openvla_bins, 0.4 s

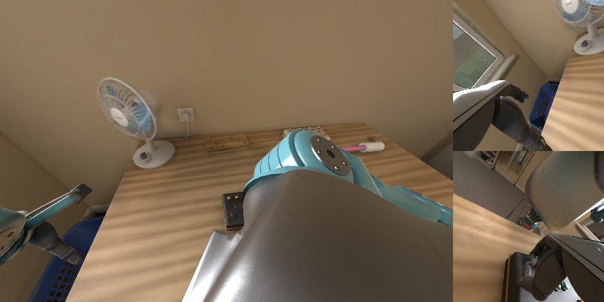R 194 211 541, -2 79 62, -38 57 -73, 0, tips 18 35 105, 18 57 107, 6 44 67. L -336 185 300, 0 75 67, 93 25 -28, 96, tips 15 12 123, 21 -106 124, 4 -106 125. Base. Head -68 42. Camera 563, 0 -75 -67

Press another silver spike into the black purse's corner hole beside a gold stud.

128 125 125 128 128 128 0 128 128 128 128 128 128 128 129 125 128 128 128 128 128 128 255 128 128 128 128 128 128 128 128 128 128 128 128 128 128
